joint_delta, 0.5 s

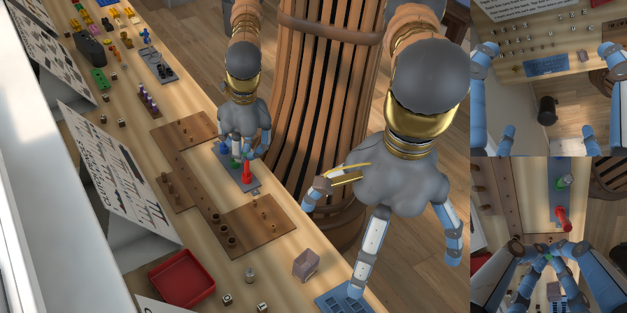R joints -35 9 11 93 -2 -101 -74, 559 -9 175, 1 0 -100, -14 99 0, 9, tips 0 -13 178, 14 0 178, 0 16 178, -15 0 178. L joints 7 51 3 62 -2 -113 80, 848 360 440, 0 0 -100, 0 -100 0, 195, tips 0 110 179, 110 0 179, 0 -110 179, -110 0 179. Torso joints 593. Camera 1302 361 1020, -61 -33 -72, -45 89 -2

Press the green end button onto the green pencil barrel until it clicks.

R513385501651521452476491t500511494i483500490m500483490r517500490 L500501500498500502500500
